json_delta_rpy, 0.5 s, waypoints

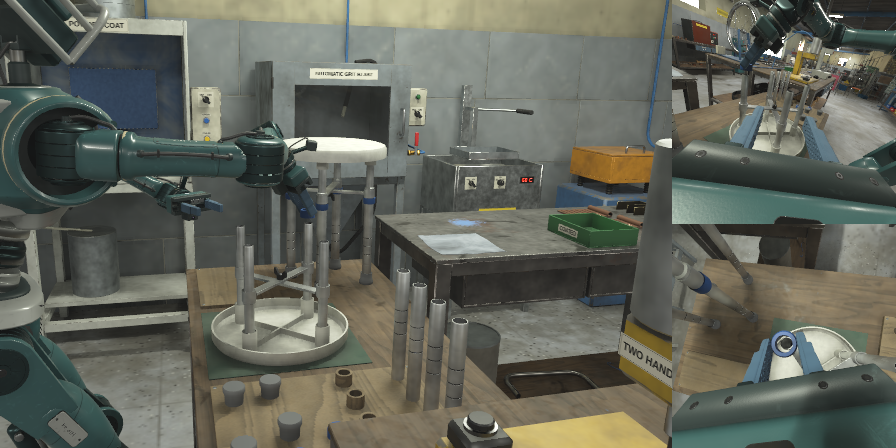R 608 -91 281, 53 1 -85, 2 -100 0, 34. L 458 143 250, 12 -99 0, -99 -12 0, 56. Base. Camera -176 -1268 607, 58 78 -25, 81 -59 2

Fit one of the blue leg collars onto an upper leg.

{"right": {"position": {"x": 1.9, "y": -1.0, "z": -10.5}, "rotation": {"roll": 0.1, "pitch": -0.1, "yaw": 0.0}, "grip": 0.00}, "left": {"position": {"x": 0.0, "y": -0.3, "z": 0.0}}}
